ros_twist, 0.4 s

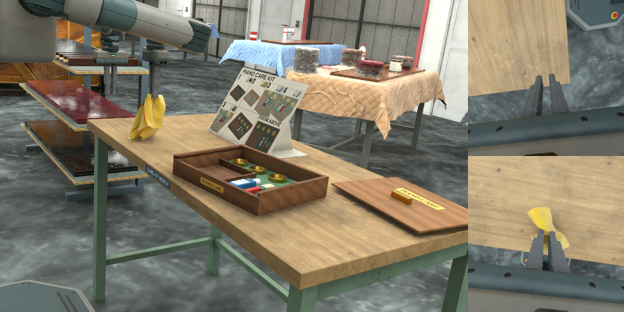R 534 90 168, 0 0 -100, 1 -100 0, 10. L 468 360 128, 0 1 -100, -100 1 0, 13. Base. Camera -317 -1676 526, 55 79 -28, 83 -55 9

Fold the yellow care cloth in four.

right_twist: {linear: {x: 0.064, y: -0.014, z: -0.064}, angular: {x: 0.00, y: 0.00, z: 0.00}}
right_gripper: {position: 0.005}
left_twist: {linear: {x: 0.000, y: 0.000, z: 0.000}, angular: {x: 0.00, y: 0.00, z: 0.00}}
left_gripper: {position: 0.013}
cmd_vel: {linear: {x: 0.000, y: 0.000}, angular: {z: 0.000}}
